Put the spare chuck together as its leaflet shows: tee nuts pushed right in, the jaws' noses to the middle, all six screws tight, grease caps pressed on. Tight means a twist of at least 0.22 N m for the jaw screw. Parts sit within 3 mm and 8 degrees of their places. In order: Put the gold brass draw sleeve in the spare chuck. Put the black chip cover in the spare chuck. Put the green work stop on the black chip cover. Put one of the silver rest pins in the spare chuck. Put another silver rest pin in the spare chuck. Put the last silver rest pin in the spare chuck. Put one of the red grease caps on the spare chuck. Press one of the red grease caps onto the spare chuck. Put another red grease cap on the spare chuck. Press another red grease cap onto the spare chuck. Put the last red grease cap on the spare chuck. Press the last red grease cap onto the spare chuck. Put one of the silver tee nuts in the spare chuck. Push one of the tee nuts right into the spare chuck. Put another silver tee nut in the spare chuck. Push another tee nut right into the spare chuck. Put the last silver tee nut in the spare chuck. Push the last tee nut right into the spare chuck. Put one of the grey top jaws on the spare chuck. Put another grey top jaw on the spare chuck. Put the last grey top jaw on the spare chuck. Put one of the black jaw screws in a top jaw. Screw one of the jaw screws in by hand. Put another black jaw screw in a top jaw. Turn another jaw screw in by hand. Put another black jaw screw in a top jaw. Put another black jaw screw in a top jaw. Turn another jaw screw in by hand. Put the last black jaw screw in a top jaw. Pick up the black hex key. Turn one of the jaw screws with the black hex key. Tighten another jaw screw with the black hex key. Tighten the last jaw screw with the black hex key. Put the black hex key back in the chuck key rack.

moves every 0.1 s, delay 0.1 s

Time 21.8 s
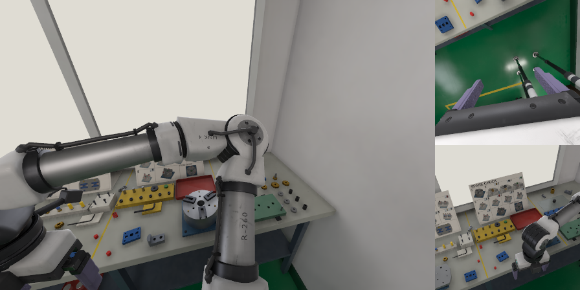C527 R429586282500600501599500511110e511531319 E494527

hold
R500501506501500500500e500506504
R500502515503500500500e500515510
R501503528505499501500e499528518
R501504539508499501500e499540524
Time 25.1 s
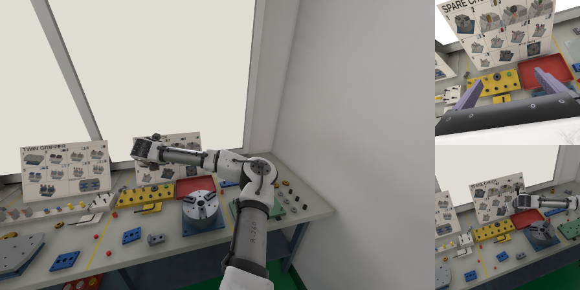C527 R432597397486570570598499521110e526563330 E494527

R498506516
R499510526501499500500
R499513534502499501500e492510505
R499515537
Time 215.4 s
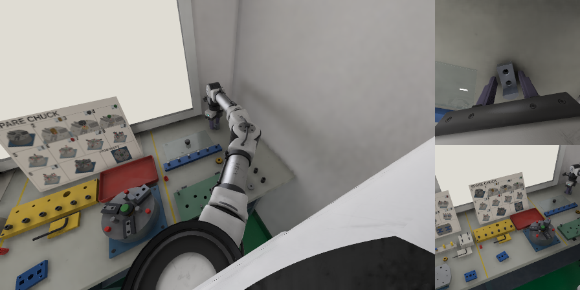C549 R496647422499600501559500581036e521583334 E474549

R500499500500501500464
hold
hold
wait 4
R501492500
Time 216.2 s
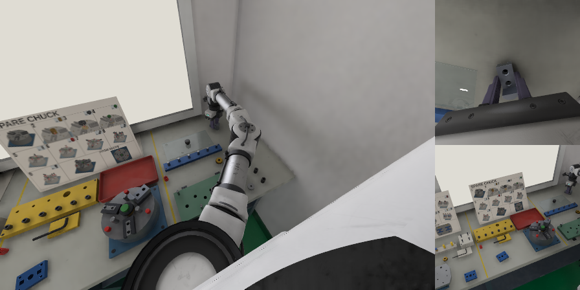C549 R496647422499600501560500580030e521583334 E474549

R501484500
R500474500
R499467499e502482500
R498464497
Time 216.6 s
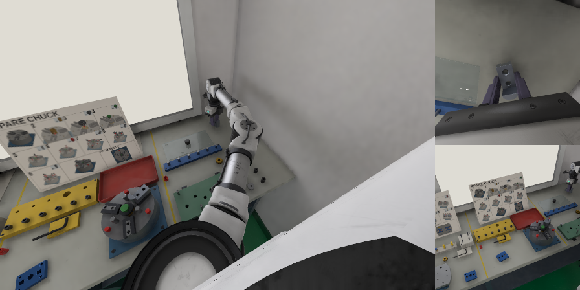C549 R496637421499600501560500580030e522578334 E474549

R497465494500499500500
R493468488500498500500
R490469481500497500500
R486470473499496500500e521485490
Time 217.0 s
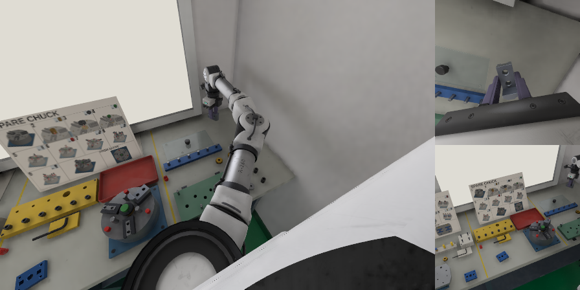C549 R493624417500600501558499582030e527572332 E474549

R483472467499495500500
R481473465499495500500e519486489
R480475465499495500500
R479476466499495500500
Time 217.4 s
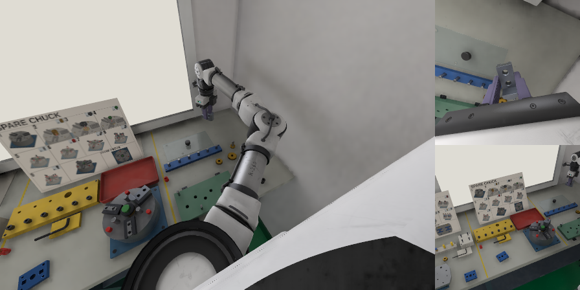C549 R485613403500600501552500585030e535567328 E474549

R478479465499495501500e511490493
R476487463499495501500
R474494462500495500500
R473499462500495500500e505499496
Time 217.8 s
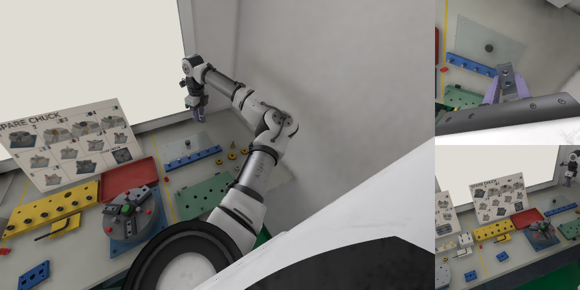C549 R474608386500600501545499589030e540566325 E474549

R472499462499495500500
R473499461499495500500
R472499461499495500500e499499501
R473500461499495501500
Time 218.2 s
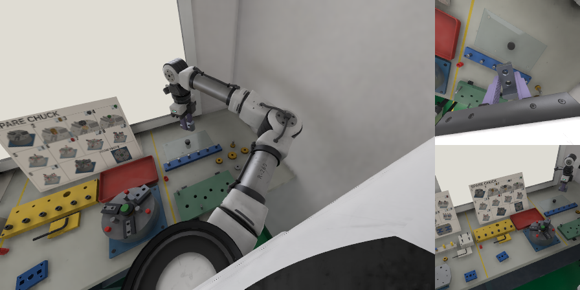C549 R464607372500600500539500592030e540565325 E474549

R472499461500495501500
R472499461500495500500e492497504
R472499461499495500500
R472499461499495500500
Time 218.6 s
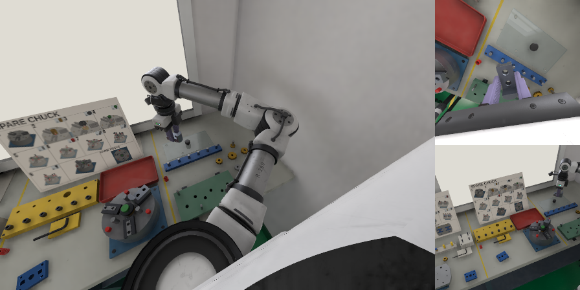C549 R452607355500600500532500595030e537564326 E474549

R472499461499495500500e485496508
R473499462500495500500
R473499463500495500500
R473500462500495500500e478495509
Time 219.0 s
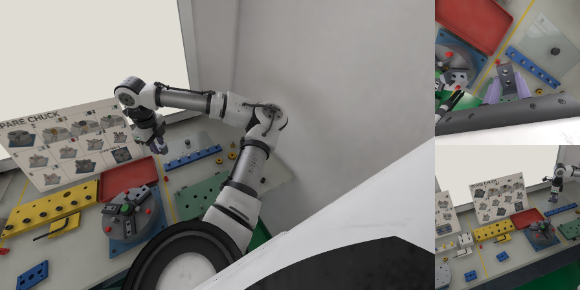C549 R441607339500600500525500597030e530562330 E474549

R473500462499496500500
R473499462499496500500
R473499461500495501500e471493509
R473499461500495501500
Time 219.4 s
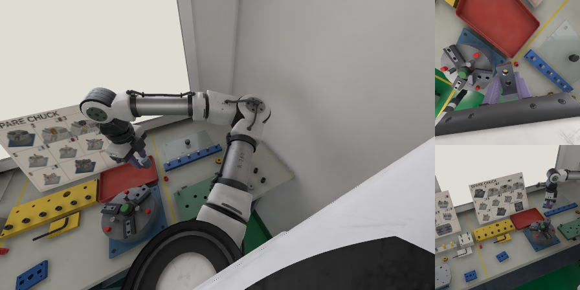C549 R429607323500600500519500598030e518560334 E474549

R473499462500495500500
R473499462500495500500e462493506
R473499463500495500500
R474501463499495500500
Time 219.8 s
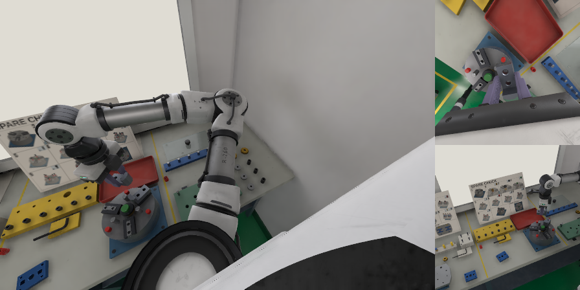C549 R417607307500600500512500599030e503557337 E474549

R476504466499495500500e463495501
R482508475
R489512484500498500500
R495516491
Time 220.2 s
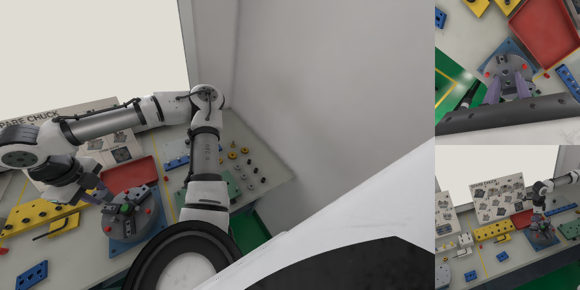C549 R410610296500600500507500600030e490556337 E474549

R498520495
R499522499
R500521500
R500515500
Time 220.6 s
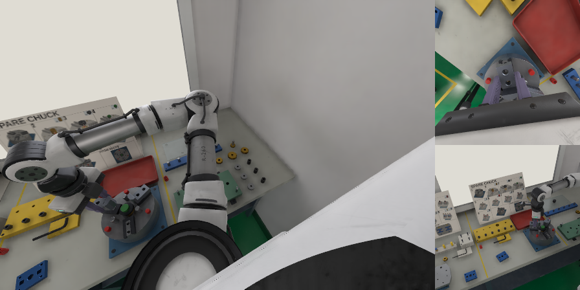C549 R409619295500600500506501600030e489561338 E474549

R500509500
R500504500
hold
hold
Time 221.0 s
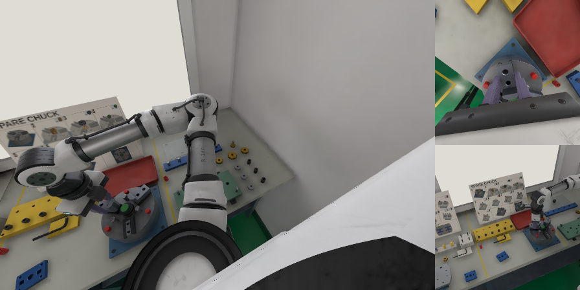C549 R409622295500600500506500600030e488562339 E474549

hold
R500500500
R500502500
R500503499e500498500
R500503499
hold
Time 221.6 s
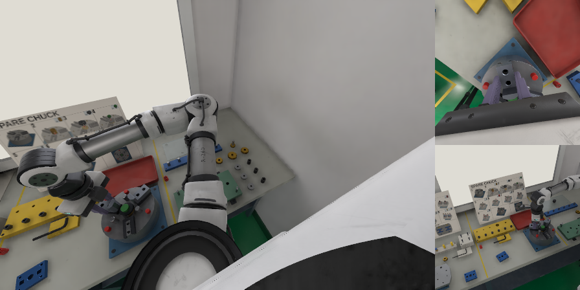C549 R409623295500600500506500600030e488562339 E474549

R500501500
hold
R500500500
hold
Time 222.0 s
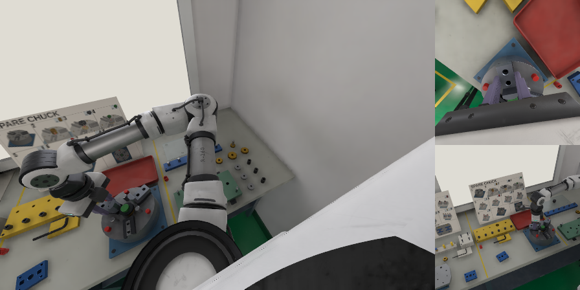C549 R409624295500600500506500600030e488562339 E474549

hold
hold
R500501500500500500515
R500501500500500500514
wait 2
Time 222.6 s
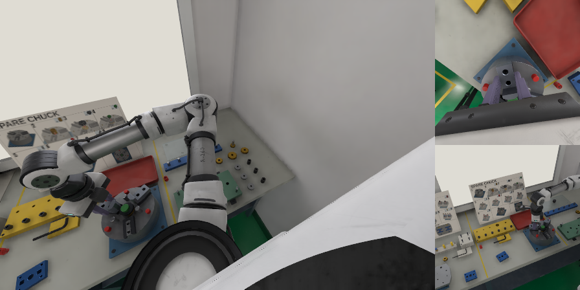C549 R409624295500600500506500600041e488563339 E474549

hold
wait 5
R500499500500500500505
R500495500
R500490500
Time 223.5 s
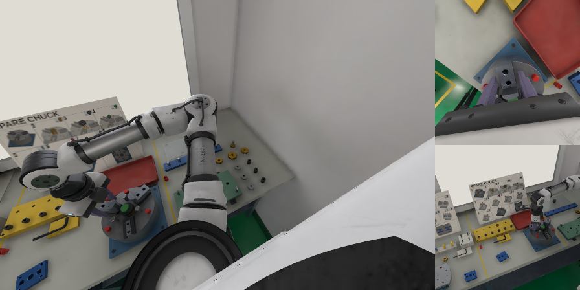C549 R409624295500600500506500600044e488562339 E474549

R500484500
R500480499
R500486499500500500497
hold
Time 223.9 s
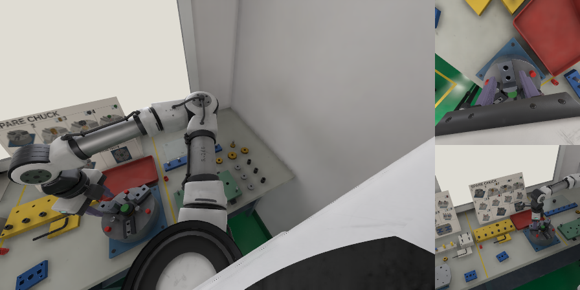C549 R409617295499600500506500600049e488560338 E474549

hold
hold
hold
hold
R499493501500499500500
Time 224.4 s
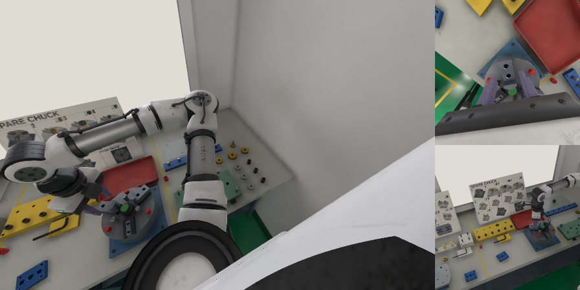C549 R409617295500600500506500600046e488560338 E474549

R497486503500498500504
R492480507500496500500e497490498
R487480512500493500500
R480485520500489500500
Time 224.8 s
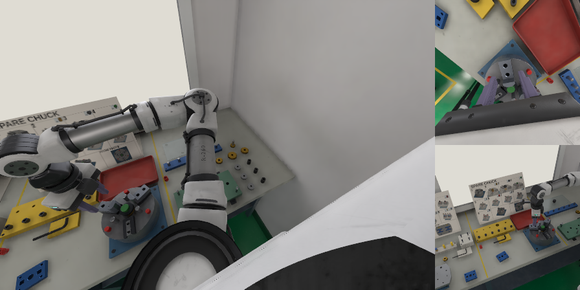C549 R406611297500600500502500600046e487557337 E474549

R475492528500487500500
R472497533500486500500e485504500
R471499534500486500500
R471499534501485500500
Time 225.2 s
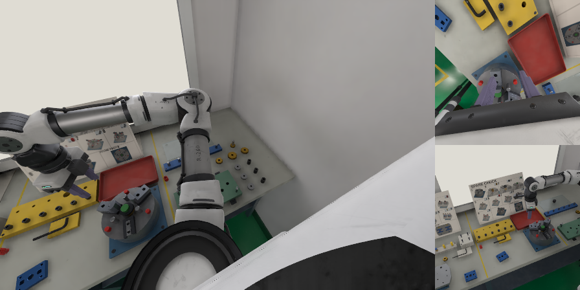C549 R394608310500600499480501598050e480559337 E474549

R471499534501485501500e481504497
R471499534500485501500
R473499533500486501500
R480499525501490500500
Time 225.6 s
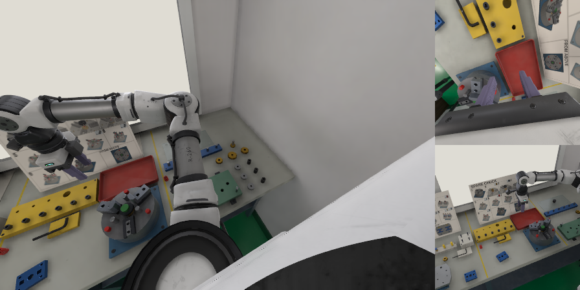C549 R384606322500600498462501592050e472560336 E474549

R487499514501494500500e490497497
R494499506
hold
hold
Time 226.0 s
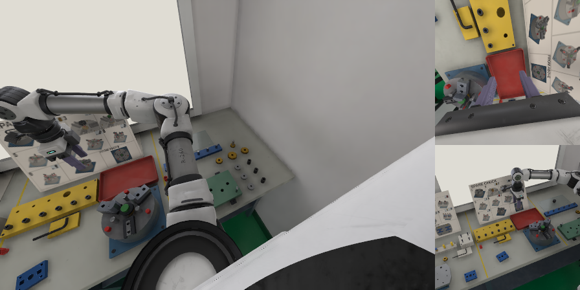C549 R379606328500600499455501589050e469560335 E474549

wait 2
B500501500
B500504500
B500507500
B500509500
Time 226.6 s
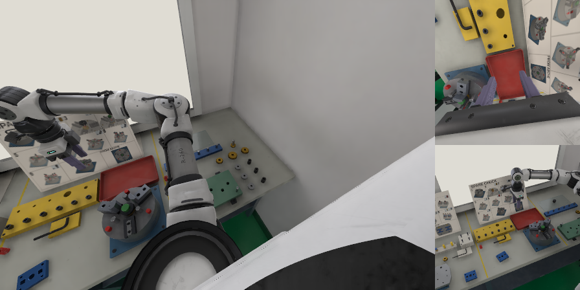C549 R379606328500600499455501589050e469560335 E474549

B500510500
B500512500
B500515500
B499517500
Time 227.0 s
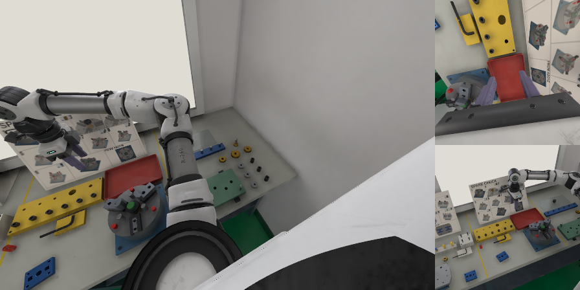C549 R379606328500600499455501589050e469560335 E474549

B499519500
R500500500 B499521500
B500523500
B500525500
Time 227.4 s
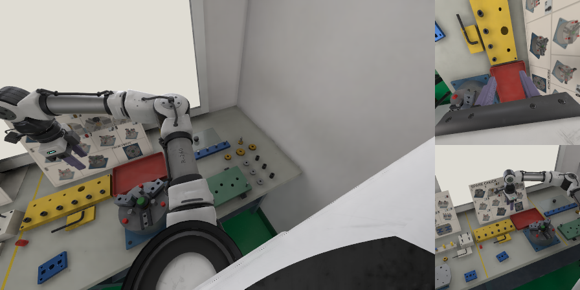C549 R379606328500600499455501589050e469560335 E474549

B500527500
B499529500
B499530500
B499532500
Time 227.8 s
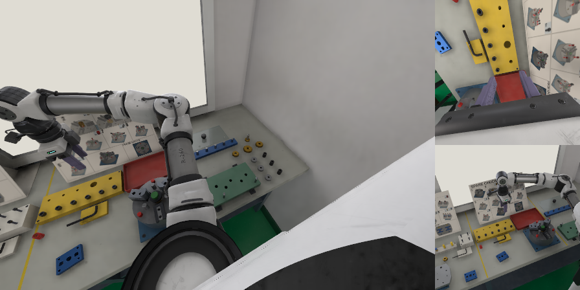C549 R379606328500600499455501589050e471560336 E474549

B500534500
B500535500
B499536500
B499538500
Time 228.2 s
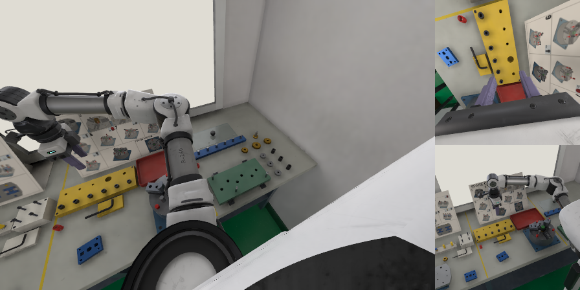C549 R379607328500600499455501589050e469560335 E474549

B499539500
B499541500
B499542500
B500543500
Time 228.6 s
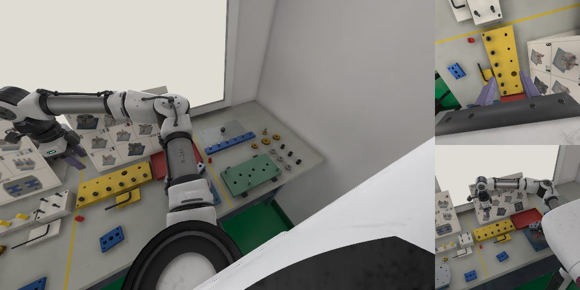C549 R379606328500600499455501589050e469560335 E474549

B500543500
B499544500
B499545500
B499546500
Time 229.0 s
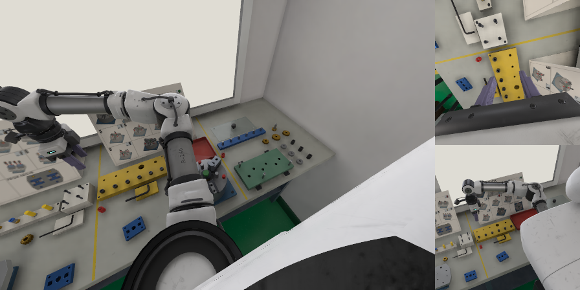C549 R379606328500600499455501589050e469560335 E474549

B499547500
B499548500
B499548500
B499548500
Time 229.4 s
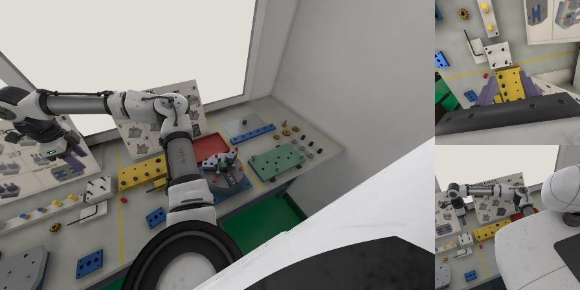C549 R379606328500600499455501589050e471560337 E474549

B499548500
B499548500
B499548500
B499548500
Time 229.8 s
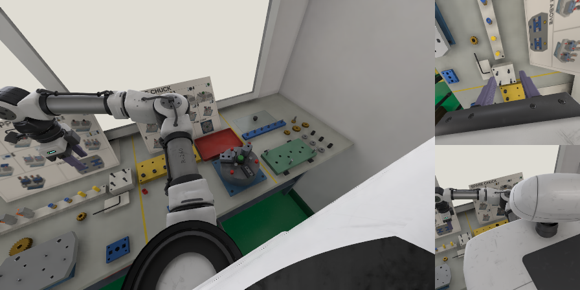C549 R379606328500600499455501589050e469560335 E474549

B499548499
B499547499
B499547500
B499547501
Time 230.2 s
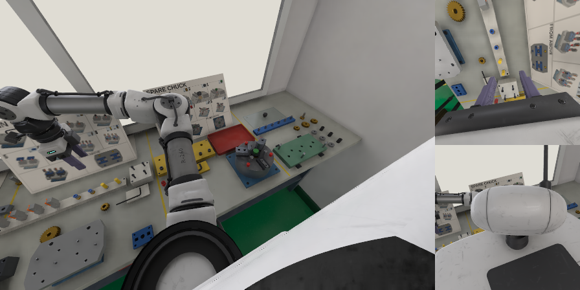C549 R379606328500600499455501589050e469560335 E474549

B500546500
B500545500
B499544500
B499544500
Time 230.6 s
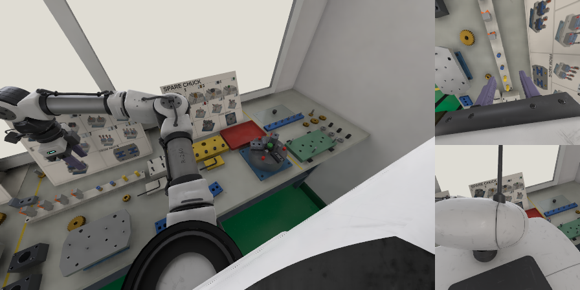C549 R379606328500600499455501589050e471560336 E474549

B499543500
B499542500
B499540500
B499539500
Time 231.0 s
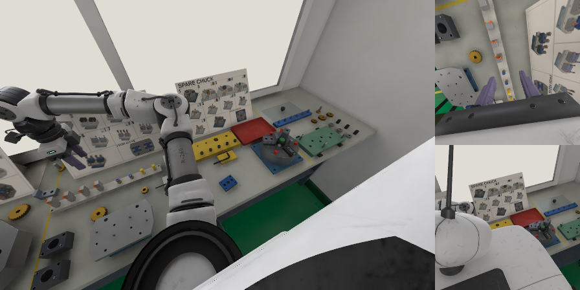C549 R379606328500600499455501589050e469560335 E474549

B499538500
B500537500
B500535500
B499534500
